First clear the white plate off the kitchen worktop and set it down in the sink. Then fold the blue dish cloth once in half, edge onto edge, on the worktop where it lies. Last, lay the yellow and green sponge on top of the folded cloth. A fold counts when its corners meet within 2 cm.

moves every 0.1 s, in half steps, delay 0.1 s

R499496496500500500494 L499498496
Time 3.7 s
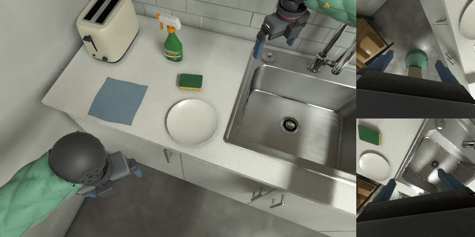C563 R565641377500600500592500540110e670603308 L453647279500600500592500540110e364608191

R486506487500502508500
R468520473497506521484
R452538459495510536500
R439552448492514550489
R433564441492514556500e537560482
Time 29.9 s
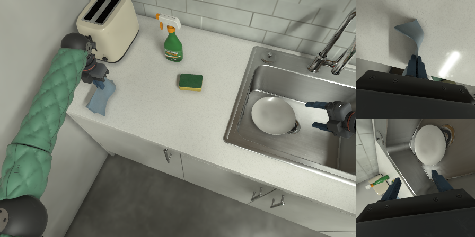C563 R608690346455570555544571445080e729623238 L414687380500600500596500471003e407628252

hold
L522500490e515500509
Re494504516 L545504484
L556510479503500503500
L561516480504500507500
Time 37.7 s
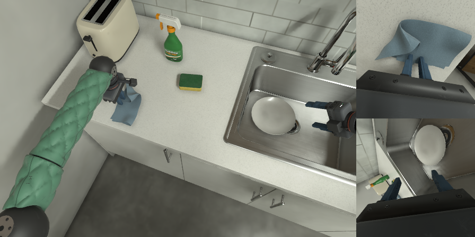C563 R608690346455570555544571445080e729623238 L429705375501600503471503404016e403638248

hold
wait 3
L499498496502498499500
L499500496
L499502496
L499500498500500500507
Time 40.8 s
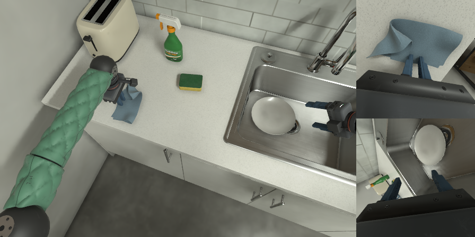C563 R608690346455570555544571445080e729623238 L430705373500600500471500404015e404638248

L501498498
hold
hold
hold
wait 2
L499500498
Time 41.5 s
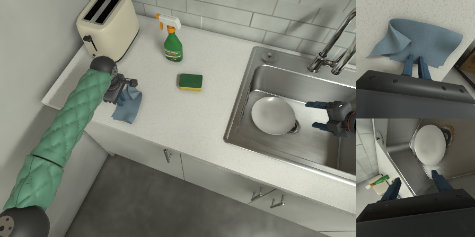C563 R608690346455570555544571445080e729623238 L430706373500600500471500404015e403638248

hold
L501500498
L501500496
L499500496498502501506
L499502498
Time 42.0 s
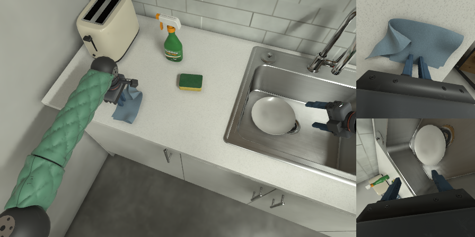C563 R608690346455570555544571445080e729623238 L430706373500600500471500404014e404638248

L501502502500500500512
L501500504
L499500504500500500508
L499500504
L501500504500500500508
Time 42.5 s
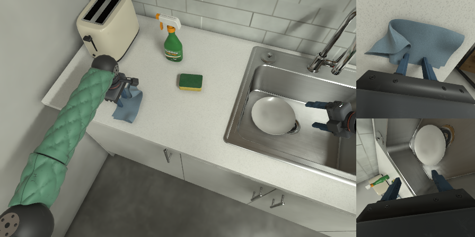C563 R608690346455570555544571445080e729623238 L430706374500600499471499404033e406639250

L501500504
L502500506500500500507
L502500506
L503500505502500499508
L501500504
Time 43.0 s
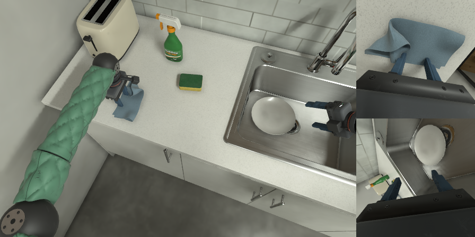C563 R608690346455570555544571445080e729623238 L431706376500600499471499404054e408639252

L501500504500500500507
L501500504
L501498504
L501498502
L500500500
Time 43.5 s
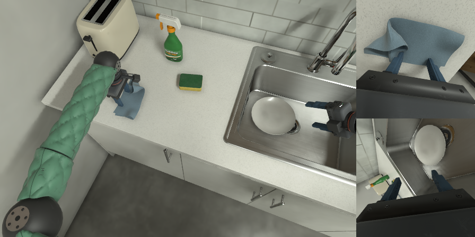C563 R608690346455570555544571445080e729623238 L432706378500600499471500404061e410639253

hold
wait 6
L501488504
L503480512
L507478517
L507478519
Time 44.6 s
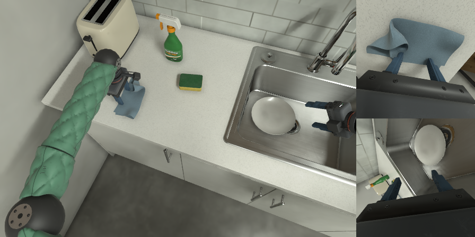C563 R608690346456570555544571445080e729623238 L432705380500600499471500404062e412638255

L506480521
L509486525
L507496527
L510500528
L510504528
